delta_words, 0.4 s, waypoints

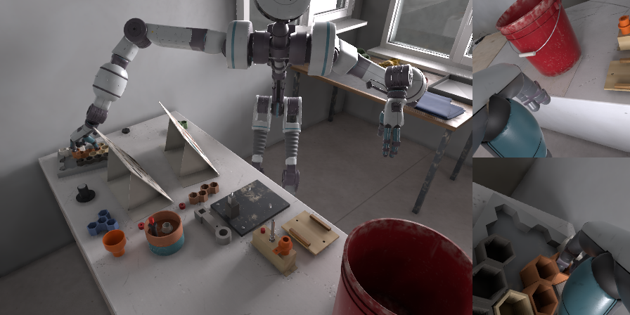R -822 980 1437, -3 99 16, -99 -1 -11, 57, tips 21 5 153, 21 111 154, 9 55 83. L 559 711 1063, 0 100 0, 16 0 99, 119, tips 21 14 152, 30 -130 154, 6 -130 154. Base. Camera 1028, -1 59 81, 100 2 0

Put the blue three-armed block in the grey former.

R up 2 close 1t501500500i500500500m500500510 L right 0 B500500500
